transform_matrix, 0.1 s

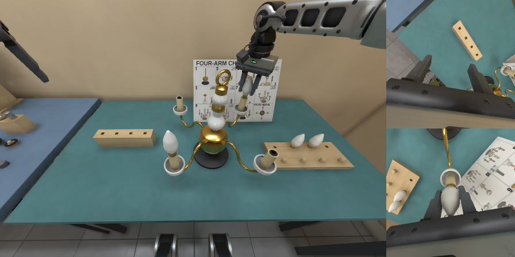R 565 -203 228, 0 -1 -100, 62 78 0, 33. L 365 353 357, 20 8 -98, 64 -77 7, 76. Base. Head 0 46. Camera 121 0 477, 70 0 -72, 0 -100 0
right matrix: -0.783 0.622 0.004 0.565 0.622 0.783 -0.006 -0.203 -0.007 -0.002 -1.000 0.228; gripper: 0.033
left matrix: 0.745 0.636 0.204 0.365 0.634 -0.769 0.083 0.353 0.209 0.068 -0.976 0.357; gripper: 0.076
base: 0.000 0.000 0.000
head: -0.001 0.800

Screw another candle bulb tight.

right matrix: -0.776 0.630 0.005 0.565 0.630 0.776 -0.007 -0.203 -0.008 -0.003 -1.000 0.228; gripper: 0.054
left matrix: 0.745 0.635 0.204 0.365 0.634 -0.769 0.082 0.353 0.209 0.068 -0.976 0.356
head: 0.001 0.797
